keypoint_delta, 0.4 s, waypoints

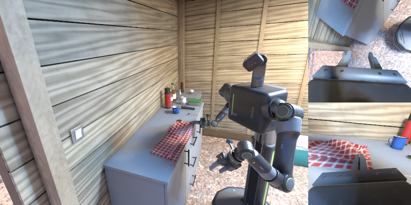R 341 802 1588, -95 3 31, 30 -17 94, 2. L 293 669 754, -48 81 34, 87 47 12, 55. Camera 830, -2 34 94, 100 6 0

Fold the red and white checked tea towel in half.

R499500500489506465513493536 L500500500
